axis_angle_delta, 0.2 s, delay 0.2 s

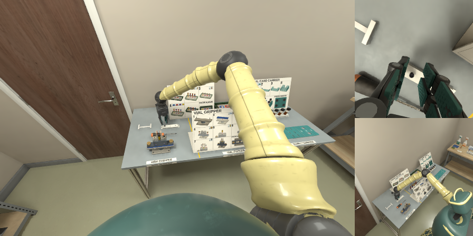R 839 -82 64, 1 0 -100, 15 -99 0, 29. Camera 130 -21 750, 71 -18 -68, -24 -97 0

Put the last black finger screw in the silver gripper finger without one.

position: 0.1 -0.1 -2.7; rotation: 0.56 -0.69 -0.46 0.1; gripper: 2.4
